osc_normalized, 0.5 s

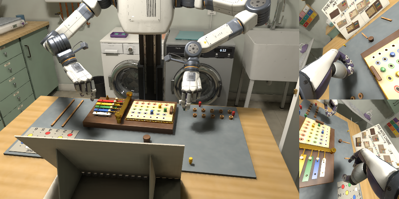R 559 -181 1022, 0 0 -100, 54 84 0, 30, tips 15 16 124, 15 77 125, 6 44 74, -10 40 66, -22 39 59. L 498 216 965, 0 0 -100, -100 3 0, 3, tips 15 -38 125, 24 -54 125, 6 -59 126, -10 -43 56, -22 -41 51. Base. Camera 1418 181 1490, -87 -11 -48, -12 99 -2

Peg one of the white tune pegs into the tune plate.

[0.000, 0.000, 0.000, 0.000, 0.000, 0.000, 0.38, 0.000, 0.000, 0.000, 0.000, 0.000, 0.000, 0.000, 0.000, 0.000, 0.000, 0.000, 0.000, 0.000, 0.000, 0.000, 0.056, -0.511, -0.015, 0.000, 0.000, 0.000, 1.00, 0.000, 0.000, 0.000, 0.000, 0.000, 0.000, 0.000, 0.000, 0.000, 0.000, 0.000, 0.000, 0.000, 0.000, 0.000, 0.000, 0.000, 0.000]
